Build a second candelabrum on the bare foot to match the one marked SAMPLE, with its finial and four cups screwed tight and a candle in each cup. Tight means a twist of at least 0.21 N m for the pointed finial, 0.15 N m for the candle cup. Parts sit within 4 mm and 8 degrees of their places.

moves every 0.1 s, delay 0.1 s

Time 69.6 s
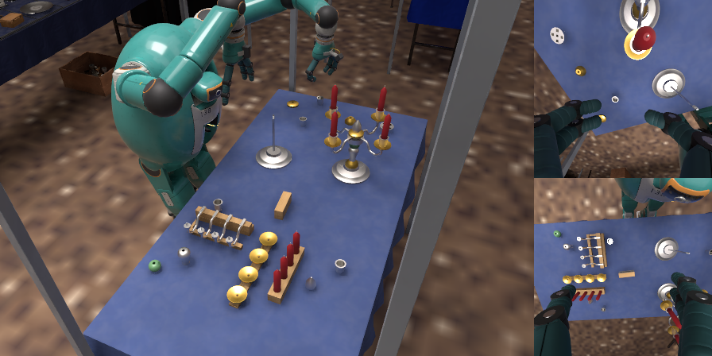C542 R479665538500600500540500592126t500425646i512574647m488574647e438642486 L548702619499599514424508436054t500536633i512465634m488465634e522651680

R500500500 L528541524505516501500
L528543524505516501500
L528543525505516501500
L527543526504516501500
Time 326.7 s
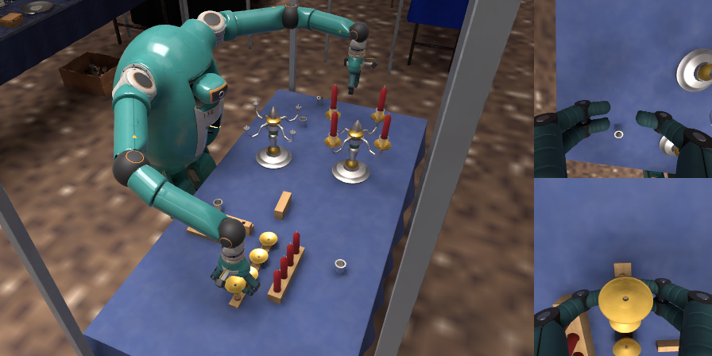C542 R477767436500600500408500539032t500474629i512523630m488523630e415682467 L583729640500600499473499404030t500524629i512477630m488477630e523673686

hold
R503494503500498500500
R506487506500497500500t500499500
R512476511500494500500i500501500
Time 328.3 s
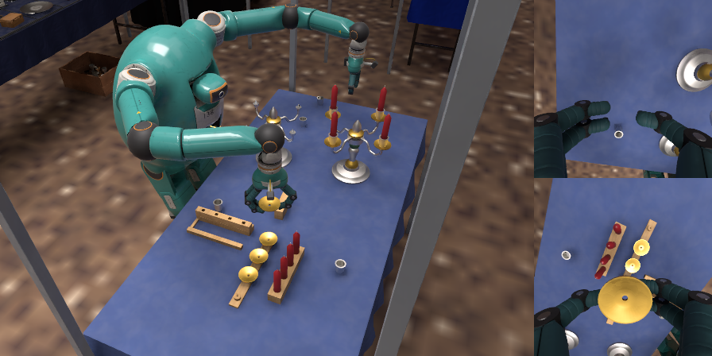C542 R502716464500600500400500494033t500473629i512523630m488523630e428662471 L582729640500600499473500404030t500524629i512477630m488477630e523673686

R517486543501488500500
R516495548500488500500
R514500552500488500500
R514500554500489500500 L500500500
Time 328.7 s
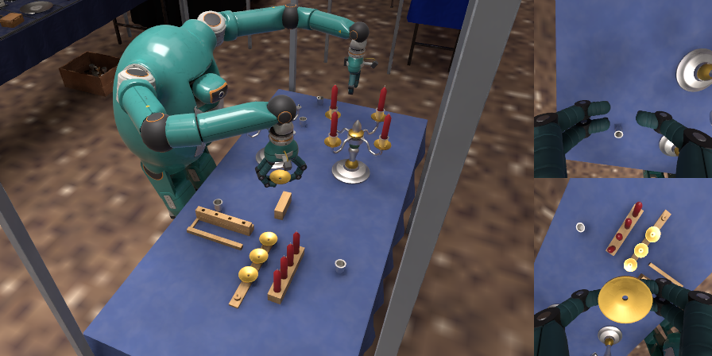C542 R509707481500600500403500475033t500473630i512523630m488524631e437659474 L582729640500600499473499404030t500524629i512477630m488477630e523673686

R515499554500489500500t500499500
R515498553501488499500
R513499554501488499500i500501500
R512500554500488500500
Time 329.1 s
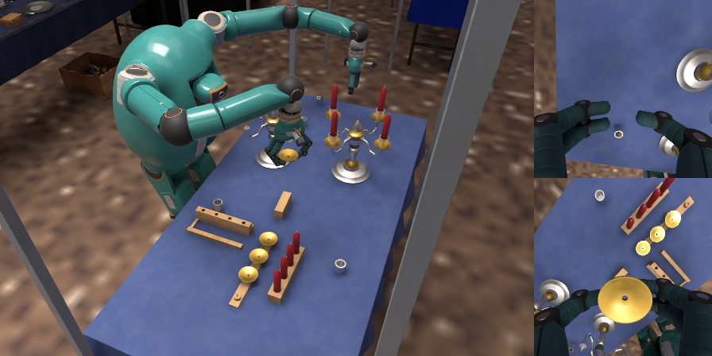C542 R516707507500600500410500457034t500472630i512523630m488524631e447660480 L583729640500600499473500404030t500524629i512477630m488477630e523673686

R513500554500488500500t500501500
R513501554501488500500i500499500m500499500
R514501554501488500500t500502499
R514500553500488500500
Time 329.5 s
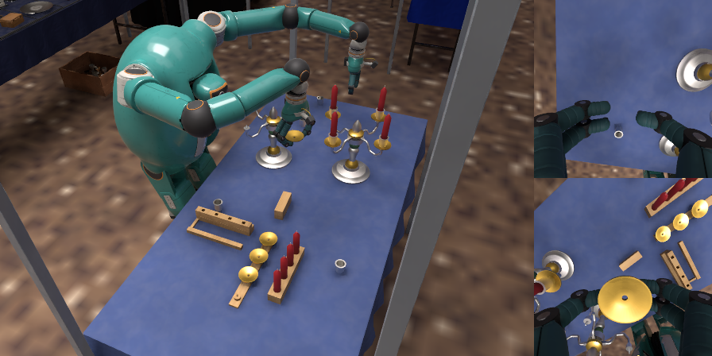C542 R522707531500600500419500441034t500473630i512524631m488524631e459660490 L583729640500600499473500404030t500524629i512477630m488477630e523673686

R513500553500488499500
R513499553500488499500
R513498553500488500500
R512499554500489500500t500499500
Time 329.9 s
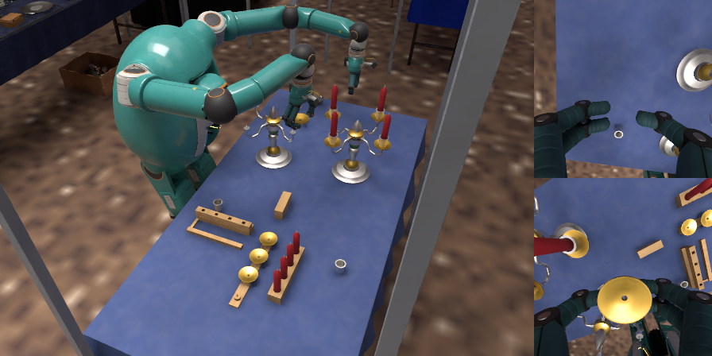C542 R527707554500600500431500427032t500474629i512523631m488523631e471659506 L582729640500600499473500404030t500524629i512477630m488477630e523673686

R510502554501489499500
R505508552501488499500
R499514550500488499500i500501500
R492519550500488499500m500501500
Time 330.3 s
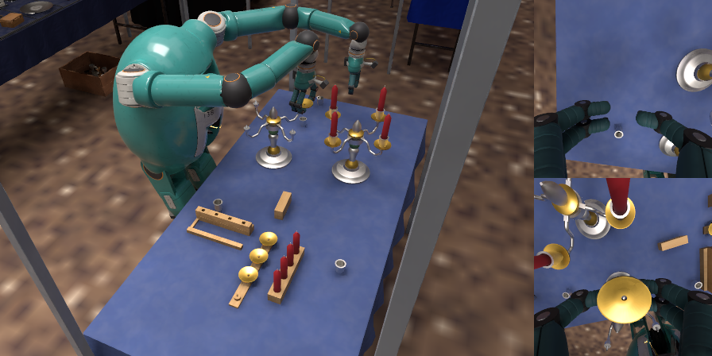C542 R531708578500600501445501416033t500473629i512523631m488523631e479659524 L583729640500600499473500404030t500524629i512477630m488477630e523673686

R487522549500488500500
R486523547500489500500
R488521544501489499500
R490518538501490499500i500499500m500499500
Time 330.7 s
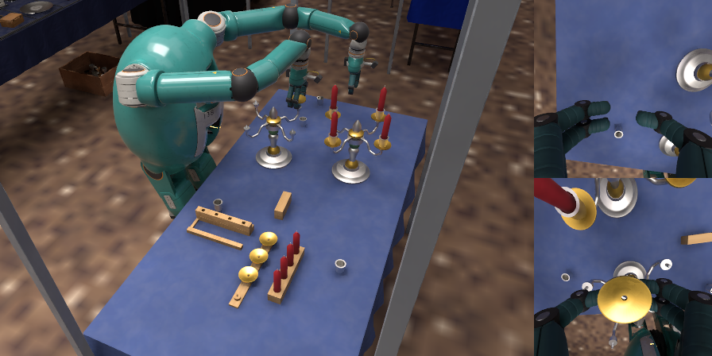C542 R526718599500600500461500408034t500473629i512524631m488524631e483664538 L582729640500600499473500404030t500524629i512477630m488477630e523673686

R491517532500492500500t500501500
R493513526500494500500
R496509521501495500500
R497506515501497500500
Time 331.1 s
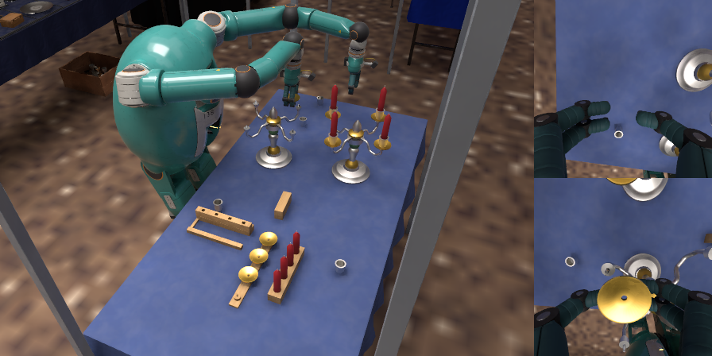C542 R522725613501600500473501404033t500473629i512523631m488523631e483667549 L582729640500600499473500404030t500524629i512477630m488477630e523673686

R498504509500498500500
R499502504
R499501502
Rt500499500
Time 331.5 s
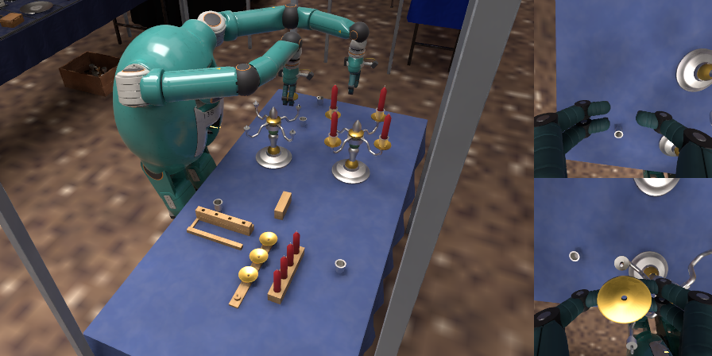C542 R522727618500600501476501403033t500473629i512523631m488523631e483668553 L582729640500600499473499404030t500524629i512477630m488477630e523673686

hold
Rm500501500
Ri500501500
R501500500
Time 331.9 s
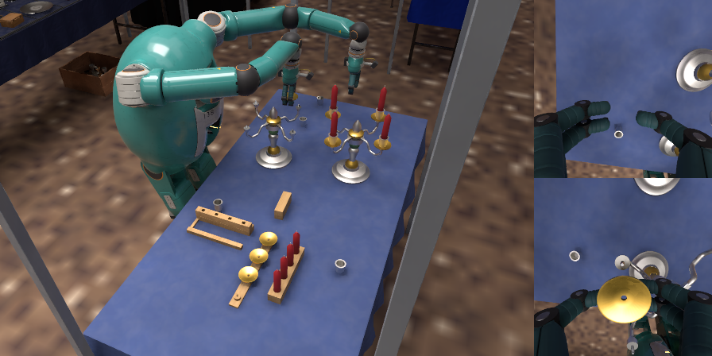C542 R521727618500600501476501403034t500472629i512523631m488523631e483668553 L582729640500600499473499404030t500524629i512477630m488477630e523673686

R506501498
R513504497499500500500t500501500m500499500
R518507496i500499500
R518508496t500502499m500499499
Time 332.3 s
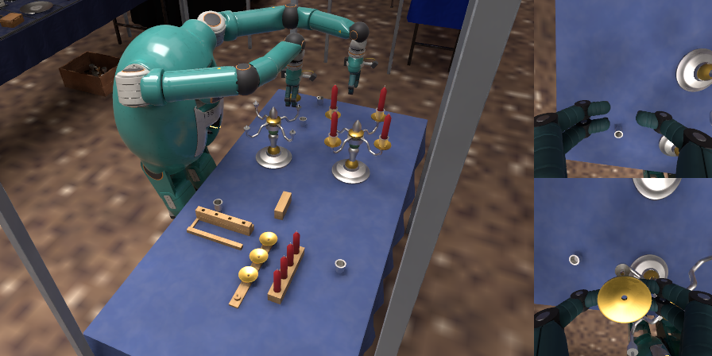C542 R525728618500600500476500403034t500472629i512524631m488524631e483669555 L582729640500600499473500404030t500524629i512477630m488477630e523673686

R512507497i500499499
R505504499500500500500
R502502500
R500501500
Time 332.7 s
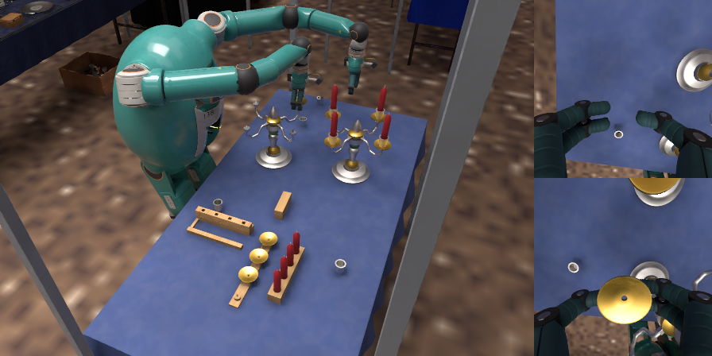C542 R530731616500600500476500403032t500474629i512523630m488523630e482670558 L582729640500600499473499404030t500524629i512477630m488477630e523673686

R500501500i500499500m500499500
hold
hold
hold
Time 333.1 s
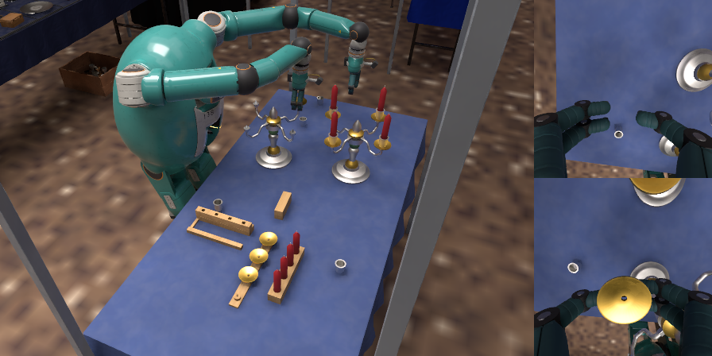C542 R530731616500600500476500403032t500474629i512522630m488522630e482671558 L583729640500600499473499404030t500524629i512477630m488477630e523673686

hold
R499500500499500500500t500499500i500501500m500501500
R499501500
R499502500
R500503500
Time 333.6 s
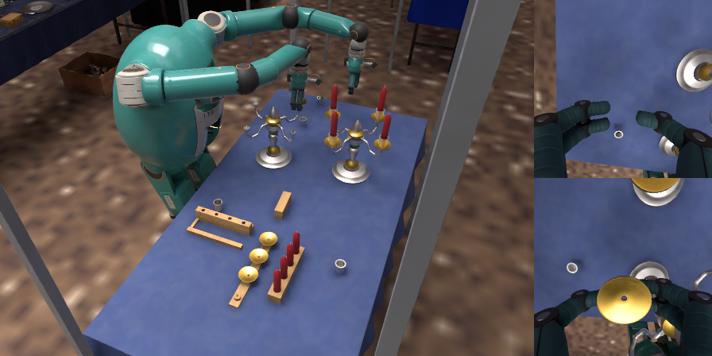C542 R529732616500600499476499403033t500473629i512523630m488523630e482671559 L582729640500600499473499404030t500524629i512477630m488477630e523673686

R500503500
R500504500
R500504500
R500503500
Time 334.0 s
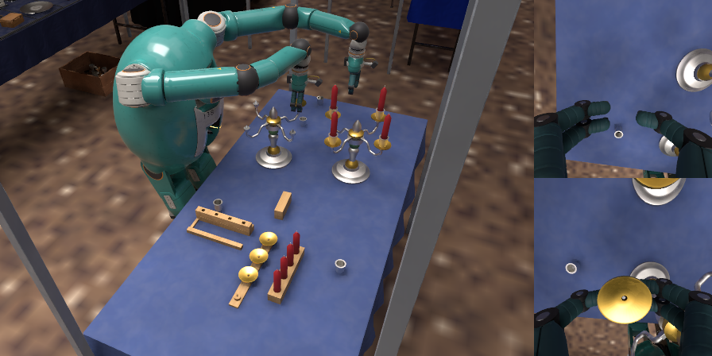C542 R529733616500600499476499403033t500473629i512523630m488523630e482671559 L582729640500600499473499404030t500524629i512477630m488477630e523673686

hold
R500501500
hold
hold
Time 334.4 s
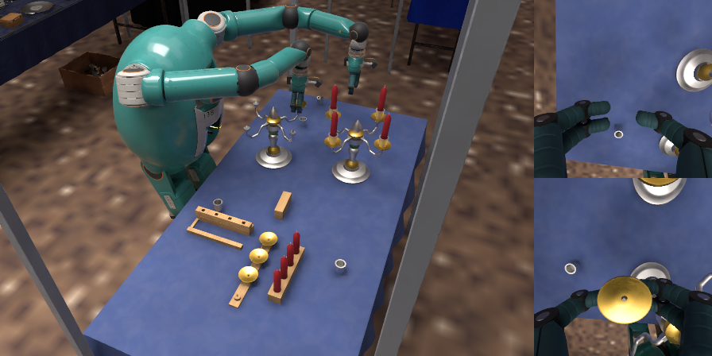C542 R529734617500600499476499403033t500473629i512523630m488523630e482672559 L582729640500600499473499404030t500524629i512477630m488477630e523673686

hold
R500500499
R500501499500500501500
R500503500
R500505501
R500504500
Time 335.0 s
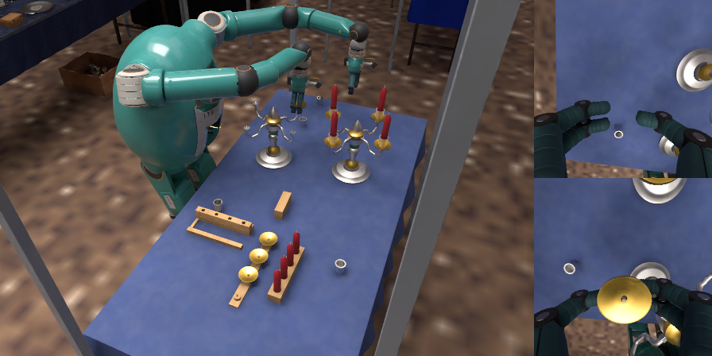C542 R529735616499600499476499403034t500473629i512523630m488523630e482672559 L583729640500600499473499404030t500524629i512477630m488477630e523673686

R500503500
Rt500498504i500503503m500503503
Rt500492509i500510508m500510508
Rt500488510i500515510m500515510
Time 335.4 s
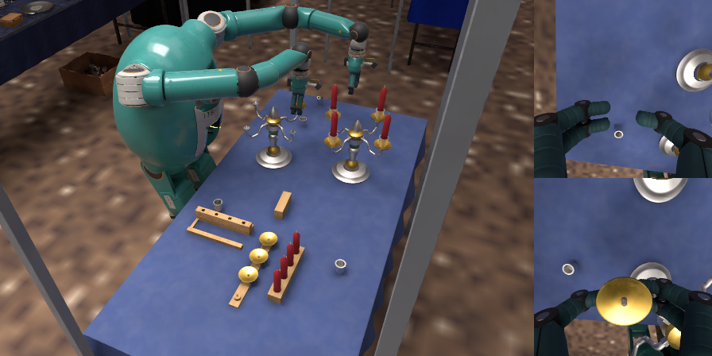C542 R529736616499600499476499403034t500472629i512524631m488524631e482673559 L582729640500600499473499404030t500524629i512477630m488477630e523673686

Ri500514508m500514508
Rm500508504
hold
Rt500499500
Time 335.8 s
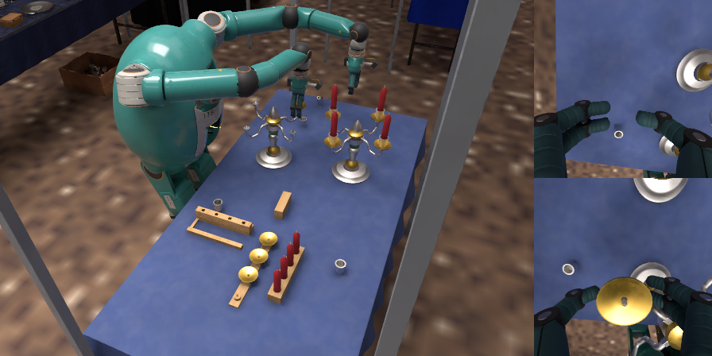C542 R529736616499600499476499403061t500461639i512539641m488539641e482673559 L582729640500600499473499404030t500524629i512477630m488477630e523673686

hold
hold
Rt500499500
Rt500499501
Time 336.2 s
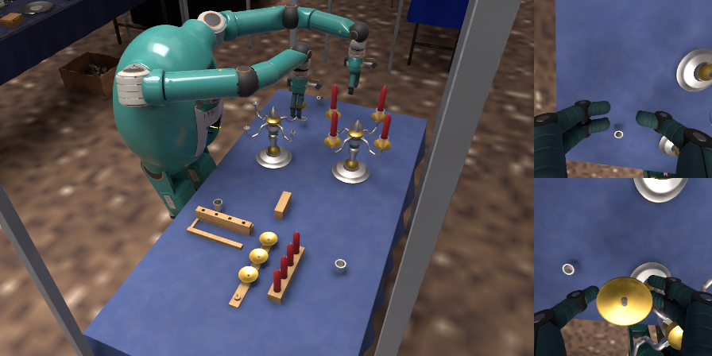C542 R529736616499600499476499403063t500460640i512540641m488539641e482673559 L582729640500600499473499404030t500524629i512477630m488477630e523673686

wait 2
R500497500
R500492500
R499484499
R498477498500501500500t500502497i500498497m500499497
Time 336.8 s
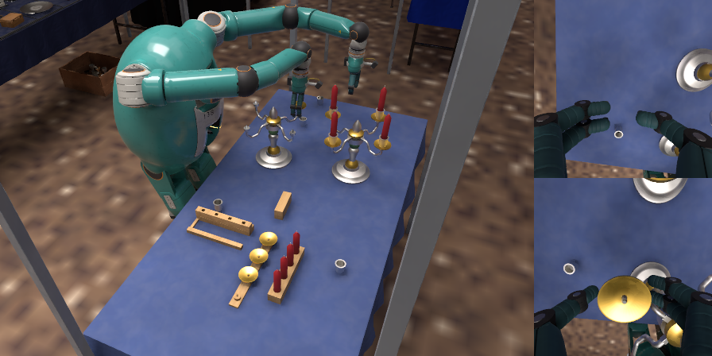C542 R529735617499600499476499403064t500459640i512540641m488539641e482672559 L582729640500600499473499404030t500524629i512477630m488477630e523673686

R495468495500504500500t500503499i500498500m500498500
R490462491500508500500t500501498i500498498m500499498
R485457486500512500500t500502500i500498500m500498500
R482456482500515500500t500506499i500495499m500495499
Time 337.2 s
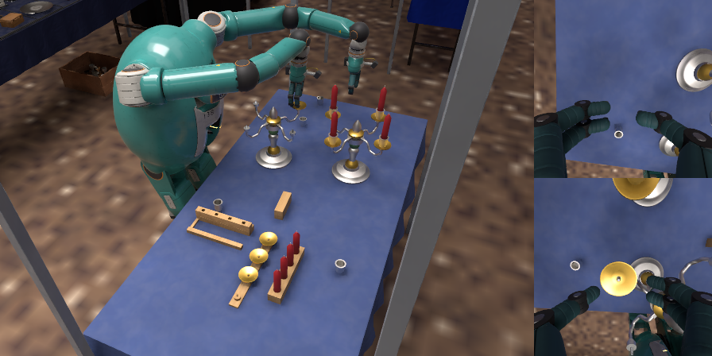C542 R527722614500600499470499405060t500461639i512538640m488538640e483665554 L583729640500600499473499404030t500524629i512477630m488477630e523673686

R481461476500516500500t500500499i500500499m500500499
R481471471500515501500t500498499
R483487463500515502500
R484502457500515502500
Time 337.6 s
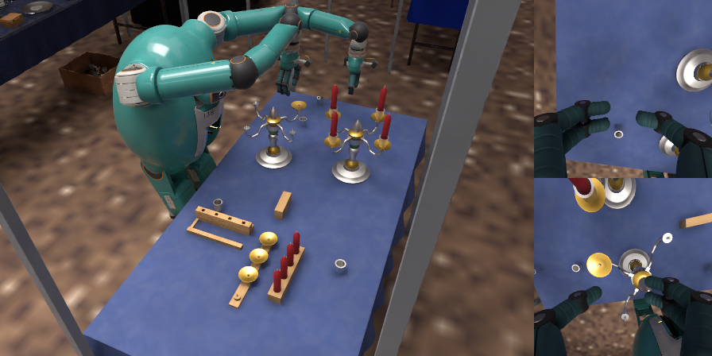C542 R519705604500600500449500414056t500463638i512536639m488536639e482656540 L582729640500600499473499404030t500524629i512477630m488477630e523673686

R486511453500514502500i500501500m500501500
R486514451500513503500
R486517450499514503500
R485518449499514503500
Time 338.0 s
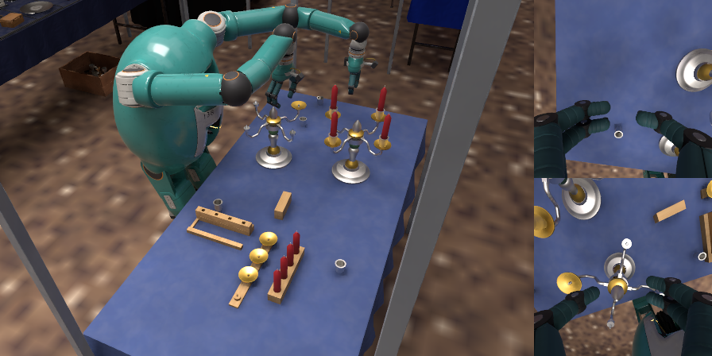C542 R513708584498600500432499426059t500461637i512538639m488538639e478658519 L583729640500600499473499404030t500524629i512477630m488477630e523673686

R484517450500514502500
R483515451500514502500
R484514450499514502500
R486515449499513503500
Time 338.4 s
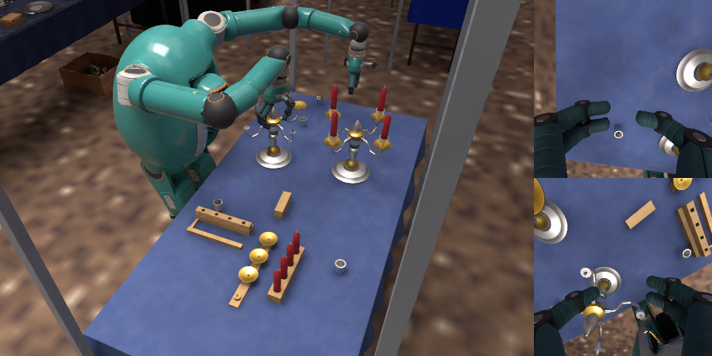C542 R506715562495600501418497443060t500461637i512538639m488538639e468663500 L583729640500600499473499404030t500524629i512477630m488477630e523673686

R487515450499513503500
R486514451500514502500
R486514451500514501500
R486515451499513502500
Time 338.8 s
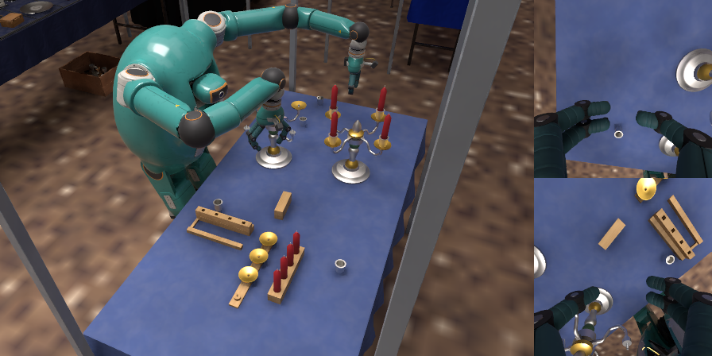C542 R500722540492600502408494461060t500461637i512538639m488538639e453666484 L583729640500600499473499404030t500524629i512477630m488477630e523673686

R488517450499513502500
R490519451499513500500
R491522451499513499500
R491523452499513499500
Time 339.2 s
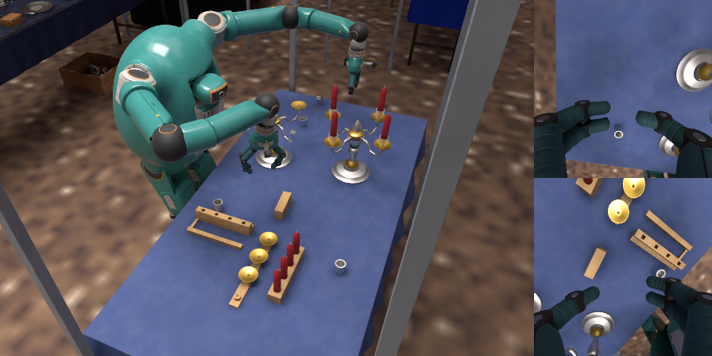C542 R494729519491600503402492480060t500461637i512538639m488538639e438669474 L583729640500600499473499404030t500524629i512477630m488477630e523673686

R492524453499513499500
R493525452498513498500
R492525452498513498500
R492524452498512498500
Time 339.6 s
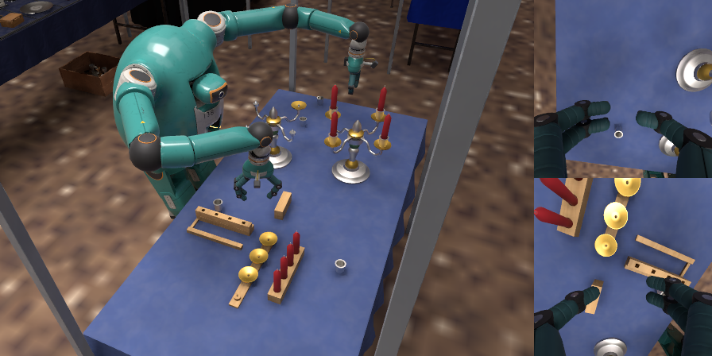C542 R491740498494600503400494500060t500461637i512538639m488538639e426671469 L582729640500600499473499404030t500524629i512477630m488477630e523673686

R493524452499512498500
R494524452499512498500
R494523454498512498500
R495521458498512498500
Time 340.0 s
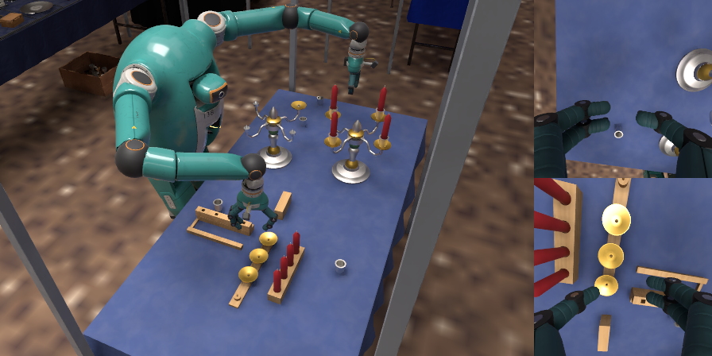C542 R488750476497600502402496519060t500461637i512538639m488538639e418674467 L582729640500600499473499404030t500524629i512477630m488477630e523673686

R495518464499510498500e496504500
R495516469499508499500
R496514474498507499500
R497513480499505499500
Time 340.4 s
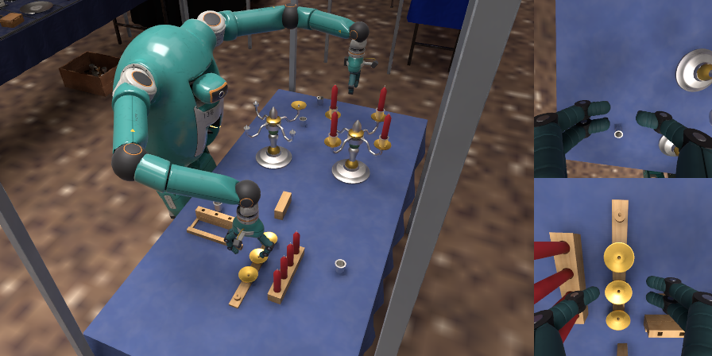C542 R486758460499600501406499534060t500461637i512538639m488538639e416677467 L583728640501600499473499404030t500524629i512477630m488477630e523673686

R498507486499504499500
R498504492
R499502496
R500501498
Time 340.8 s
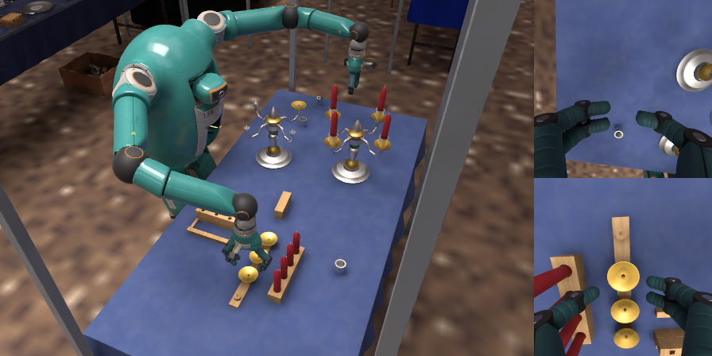C542 R485762453500600500408500539060t500461637i512538639m488538639e415679467 L583729640500600499473499404030t500524629i512477630m488477630e523673686

hold
R500500500500501500500
hold
R500500500500500500500
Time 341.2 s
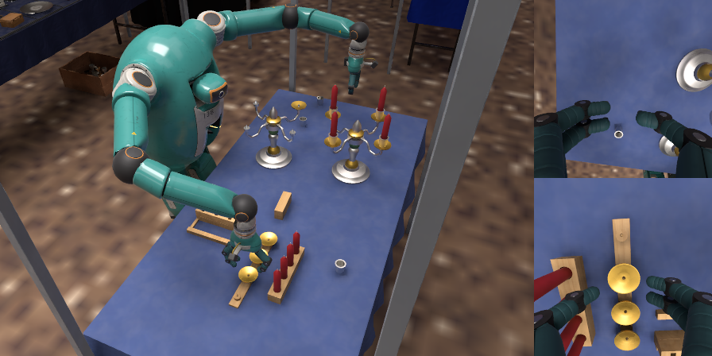C542 R485763453500600500408500540060t500461637i512538639m488538639e416679467 L583729640500600499473499404030t500524629i512477630m488477630e523673686

R500501500
R500506501
R500512501
R500519502
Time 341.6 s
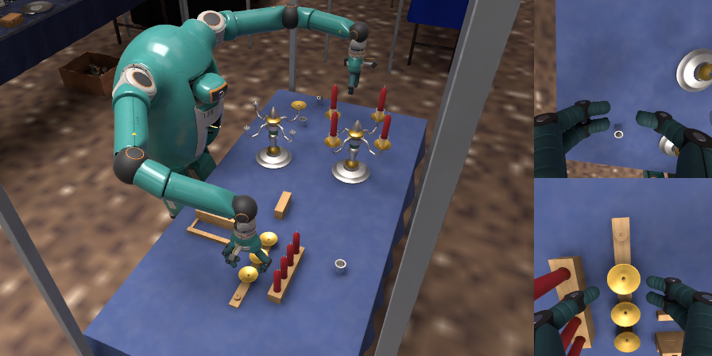C542 R485764453500600500408500540060t500461637i512538639m488538639e416679467 L582729640500600499473499404030t500524629i512477630m488477630e523673686

R501523502
R501522502
R500517501
R500514500
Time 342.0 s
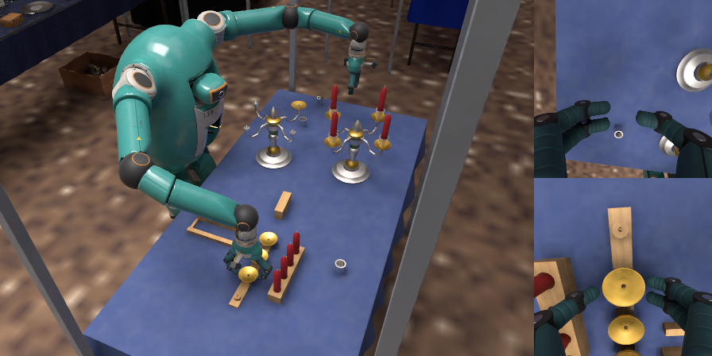C542 R485773454500600500408500540060t500461637i512538639m488538639e418684468 L582729640500600499473499404030t500524629i512477630m488477630e523673686

R499512500
R500508500
R500504500
hold
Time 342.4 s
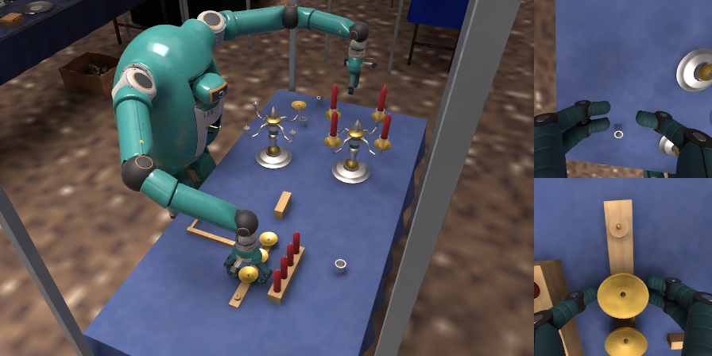C542 R485778454500600500408500540060t500461637i512538639m488538639e419687469 L582729640500600499473499404030t500524629i512477630m488477630e523673686

hold
Rt500502498i500496495m500496495
Rt500512492i500488492m500488492
hold
Ri500491496m500491496
